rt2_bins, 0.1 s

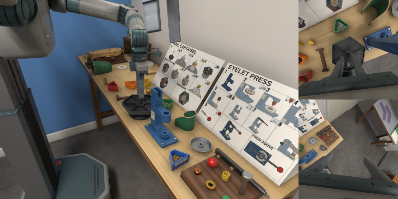R 457 -557 491, 0 -42 -91, -57 -74 34, 128. L 489 -130 116, 0 0 -100, 0 -100 0, 34. Base. Camera 331 -933 574, 21 83 -52, 97 -24 1

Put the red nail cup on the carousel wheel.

0 128 128 128 128 128 128 0 127 130 147 128 128 128 188 128 128 128
